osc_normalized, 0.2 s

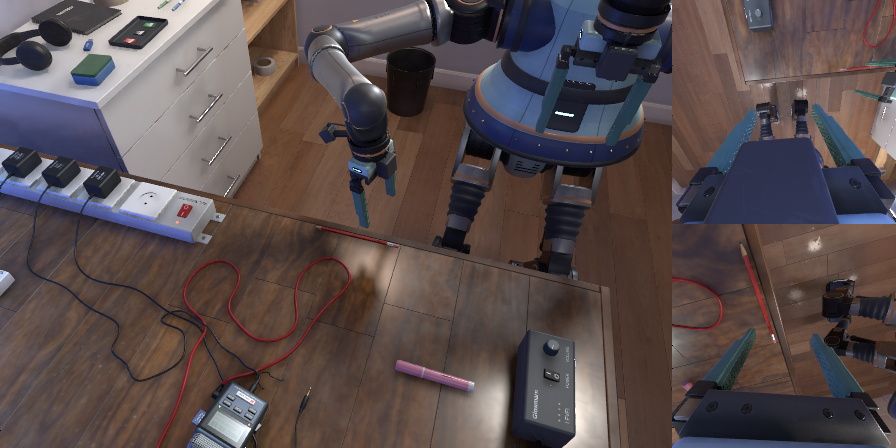R 423 -308 78, -7 14 -99, -94 31 11, 80. L 440 -40 329, 0 0 -100, 0 -100 0, 80. Camera 1040 -190 729, -63 -21 -75, -31 95 0

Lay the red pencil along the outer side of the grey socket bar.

[0.083, 0.171, 0.023, -0.099, -0.063, 0.264, -1.00, 0.000, 0.000, 0.000, 0.000, 0.000, 0.000, -1.00]
